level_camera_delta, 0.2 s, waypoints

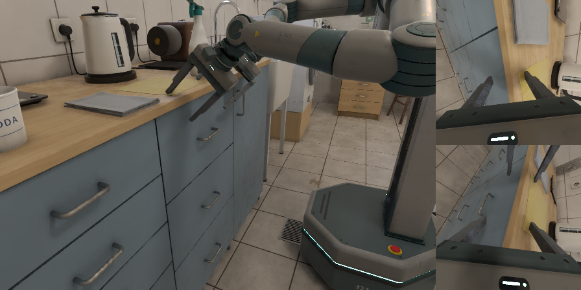R -21 216 932, -72 59 -35, -67 -72 18, 123. L -105 208 756, -65 70 30, -63 -71 30, 91. Camera 1085, -1 41 91, 100 2 0

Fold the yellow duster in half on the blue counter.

R529502486500500499499 L520502490500500499499
